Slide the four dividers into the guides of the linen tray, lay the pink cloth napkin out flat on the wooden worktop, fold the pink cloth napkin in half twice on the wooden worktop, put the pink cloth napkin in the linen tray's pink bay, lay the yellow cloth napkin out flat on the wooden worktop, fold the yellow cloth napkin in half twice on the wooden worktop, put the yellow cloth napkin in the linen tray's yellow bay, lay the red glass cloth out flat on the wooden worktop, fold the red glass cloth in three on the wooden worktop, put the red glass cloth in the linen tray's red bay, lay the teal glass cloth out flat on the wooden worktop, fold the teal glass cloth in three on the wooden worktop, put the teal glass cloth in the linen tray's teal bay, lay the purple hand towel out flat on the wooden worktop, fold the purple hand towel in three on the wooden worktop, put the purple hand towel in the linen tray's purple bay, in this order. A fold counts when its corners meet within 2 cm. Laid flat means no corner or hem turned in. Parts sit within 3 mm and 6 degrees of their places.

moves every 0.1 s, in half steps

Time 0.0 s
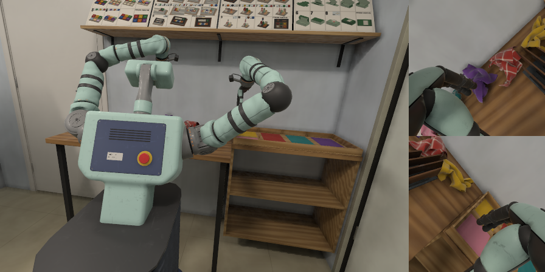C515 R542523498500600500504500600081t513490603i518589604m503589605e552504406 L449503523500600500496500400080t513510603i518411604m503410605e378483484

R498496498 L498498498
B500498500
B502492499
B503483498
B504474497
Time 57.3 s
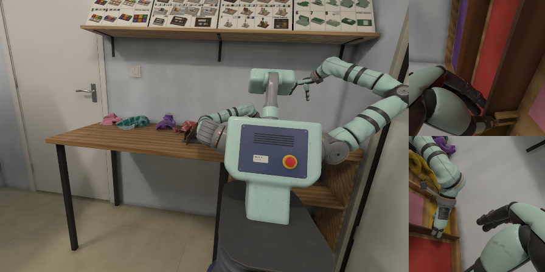C515 R623508524505594534433478571081t513490603i518589604m503590605e677500439 L595570574515585550402507519010t513472605i518449606m504449606e501553533

L491466495
L483462494t500501500
L467462492496498502500
L446466488493496505500
L430470484489496505500e449472492
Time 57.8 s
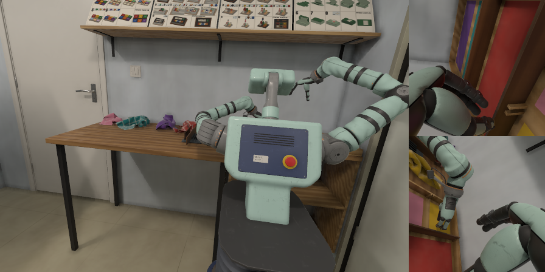C515 R623508524505594534433478571081t513490603i518589604m503590605e677500439 L588561572513587548402505517013t513473605i518448606m504448606e496548533

L419472482487496506500i500499500
L409474479487494508500
L403476477487494508500
L401482482489496507500
L399490484
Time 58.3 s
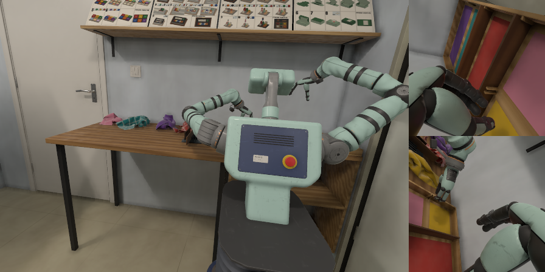C515 R623508524505594534433478571081t513490603i518589604m503590605e677500439 L564556567506592539401501512013t513473605i518447606m504448606e477541527

L399494484
L399496484
L399500484
L399502484
L399502484
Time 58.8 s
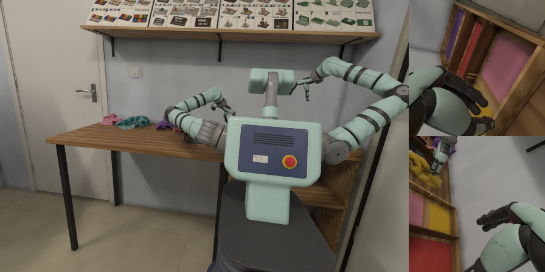C515 R623508524505594534433478571081t513490603i518589604m503590605e677500439 L536556563506592539401501512013t513473605i518447606m504448606e455541513

L399502484
L399500484
L399500484
L399502482
L399504482
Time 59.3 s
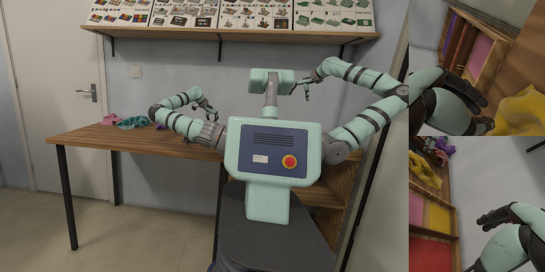C515 R622508524505594534433478571081t513490603i518589604m503590605e677500439 L509556559506592538401501512013t513473605i518447606m504448606e440536493

L401504484
L408502487
L433502492
L457504495
L467508494
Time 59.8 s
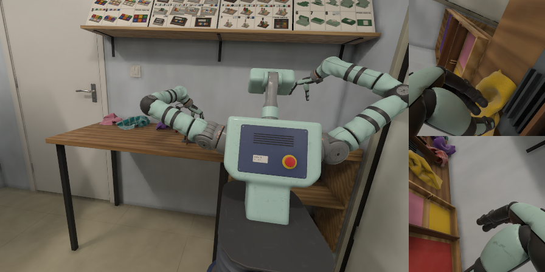C515 R622508524505594534433478571081t513490603i518589604m503590605e677500439 L488558557506592538401501512013t513473605i518447606m504448606e437525478

L467506494
L465508494
L461514497
L461520497
L468518498
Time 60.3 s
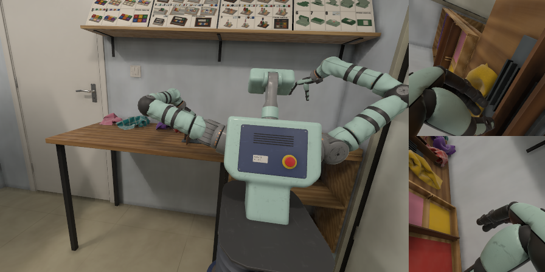C515 R622508524505594534433478571081t513490603i518589604m503590605e677500439 L478562556506592538401501512013t513473605i518447606m504448606e436526474

L480512498
L492504497
hold
hold
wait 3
L502496500
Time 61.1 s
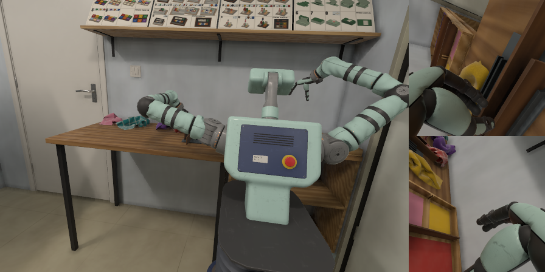C515 R622508524505594534433478571081t513490603i518589604m503590605e677500439 L475564556505592538401501512013t513473605i518447606m504448606e436527474

L504496500
hold
hold
hold
L500498498t500502500i500499500m500498500
L500502498
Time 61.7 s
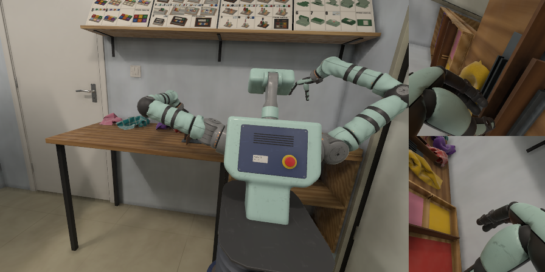C515 R622508524505594534433478571081t513490603i518589604m503590605e677500439 L475564556505592538401501512014t512474605i518447606m504447606e436527474

L502506498t500502500i500498500
L502508498
L500508498
L498508496
L500508496
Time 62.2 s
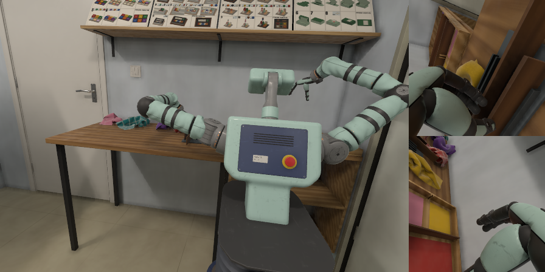C515 R622508524505594534433478571081t513490603i518589604m503590605e677500439 L475568556505592538401501512017t512476605i518445606m504446606e436527474

L502508496
L502508498
L502508498
L502508498
L500508498
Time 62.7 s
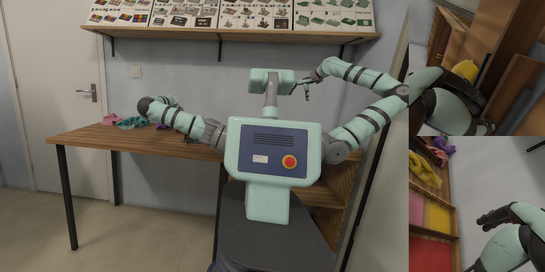C515 R622508524505594534433478571081t513490603i518589604m503590605e677500439 L475571556505592538401501512017t512476605i518445606m504446606e435527474

L500506498
L502496498m500499500
hold
hold
hold
hold
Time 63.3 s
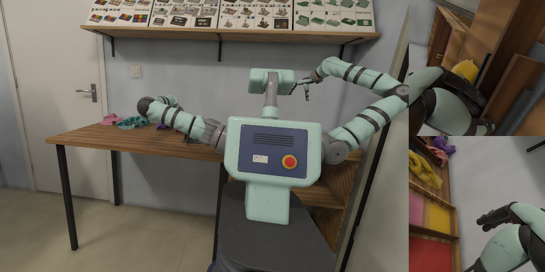C515 R622508524505594534433478571081t513490603i518589604m503590605e677500439 L475571556505592538401501512017t512476605i518445606m503446605e435527474

hold
L500496500i500501500
R495494495502500498500 L500488498
R489490489503500496500 L502478498t500499500m500501500
R484486486505498491500e491492505 L503474496502500500500
R480484486505498489500e489490509 L509474495504500500500
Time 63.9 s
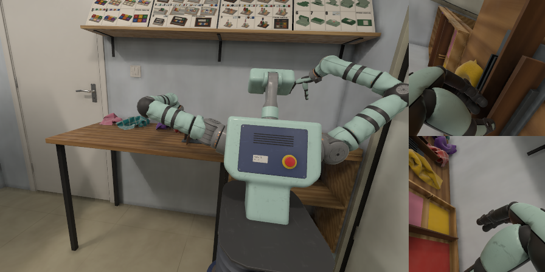C515 R620507522509593536432479570081t513490603i518589604m503590605e676499439 L475568556505592538401501512016t512475605i518446606m503446606e435527473

R476482487505500489500e485486508 L518480496512500499500
R474482485507498487500e485484508 L524488497520500498500
R474482483506498485500e485486510 L524496495520500498500
R476482483507498487500e485488510 L523502493518500498500
R480484486507498489500e487490508 L517506494
